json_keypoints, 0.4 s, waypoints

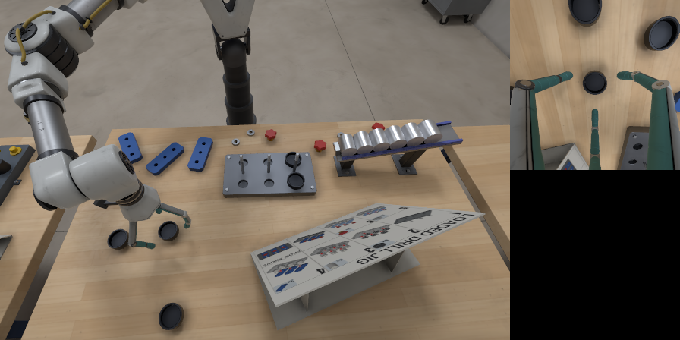R 623 -350 53, 0 0 -100, -74 67 0, 100, tips 0 -57 199, 49 28 199, -49 28 199. Base. Camera 907 -147 679, -53 12 -84, 26 96 -3
{"arm": {"points": [623.0, -350.0, 172.7, 667.7, -390.2, 52.7, 579.1, -309.2, 52.6], "thumb": [0.0, -56.7, 199.3], "index": [48.6, 28.1, 199.1], "middle": [-49.0, 28.2, 199.3]}, "base": [0.0, 0.0, 0.000]}

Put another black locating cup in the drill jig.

{"arm": {"points": [623.0, -352.7, 142.8, 653.9, -380.4, 22.8, 592.6, -324.3, 22.8], "thumb": [0.0, -36.4, 199.3], "index": [31.6, 18.4, 199.1], "middle": [-31.9, 18.4, 199.3]}, "base": [-0.1, -0.2, 0.000]}
